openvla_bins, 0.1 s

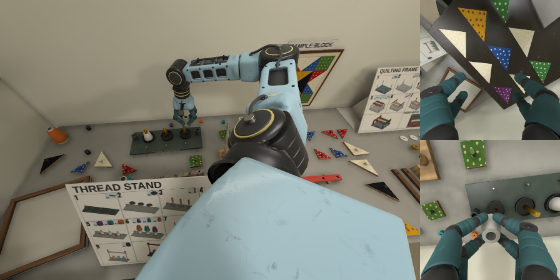R -103 -88 718, 0 62 79, -100 1 -1, 6, tips 19 -10 130, 19 12 130, -19 14 130, -19 -8 130. L -482 344 136, 0 61 79, -55 66 -51, 80, tips 18 48 131, 19 -48 131, -19 -49 131, -19 48 131. Base. Head -64 52. Camera 632, 0 -61 -79

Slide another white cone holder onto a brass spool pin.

114 129 128 128 128 128 0 128 129 128 128 126 127 128 126 127 128 130 127 128 128 128 128 128 128 185 128 128 128 128 128 128 128 128 128 128 128 128 128 128 128 128 128
